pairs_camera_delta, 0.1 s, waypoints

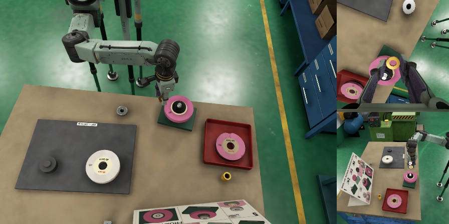R -22 -60 955, -7 48 87, -30 -84 45, 34. Camera 951, 7 -49 -87

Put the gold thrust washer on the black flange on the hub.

position x=+43 y=+5 z=-3 rotation rx=-0.4 ry=+0.2 rz=-0.1 grip=-34
